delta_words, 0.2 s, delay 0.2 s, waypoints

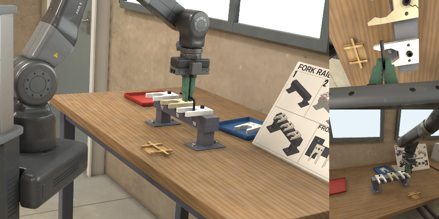R 94 377 1613, 0 100 0, 91 0 43, 5. Base. Camera 529, 2 25 97, 100 -6 0

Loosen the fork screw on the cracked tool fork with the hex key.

R right 12 up 23 away 42 cw 23 close 4
